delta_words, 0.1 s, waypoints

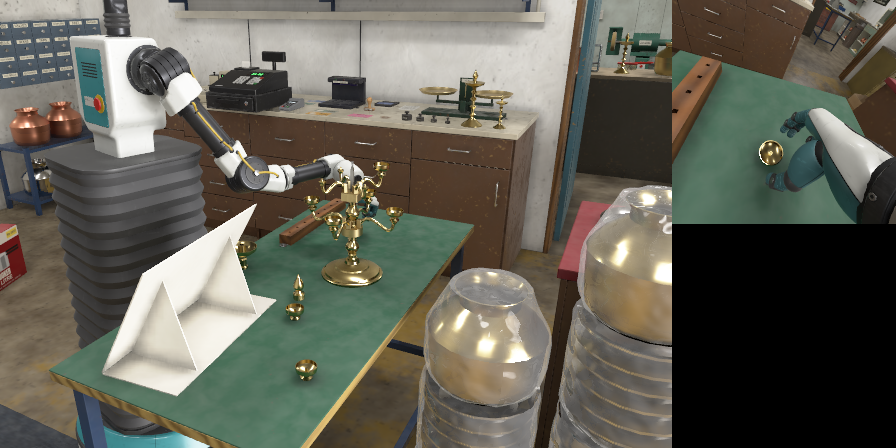R 67 677 1753, -18 97 19, 73 0 68, 68, tips 15 5 124, 23 88 125, 6 88 125, -10 40 66, -22 39 60. Base. Camera 740, 0 37 93, 100 1 0

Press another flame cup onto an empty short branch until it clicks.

R left 4 down 30 away 8 tipaway 0 close 1t500500500i500500500m500500500r500500500l500500500 B500500500
